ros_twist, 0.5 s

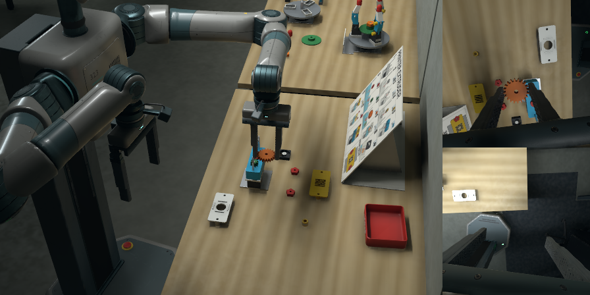R 397 -301 362, 0 0 -100, 0 -100 0, 128. L 566 95 174, -1 1 -100, -98 -19 1, 53. Base. Camera 1051 -1222 1333, -34 70 -63, 92 40 -5

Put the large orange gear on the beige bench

right_twist: {linear: {x: 0.000, y: 0.000, z: 0.000}, angular: {x: 0.00, y: 0.00, z: 0.00}}
right_gripper: {position: 0.128}
left_twist: {linear: {x: 0.055, y: -0.067, z: -0.136}, angular: {x: 0.00, y: 0.00, z: 0.00}}
left_gripper: {position: 0.041}
cmd_vel: {linear: {x: 0.000, y: 0.000}, angular: {z: 0.000}}
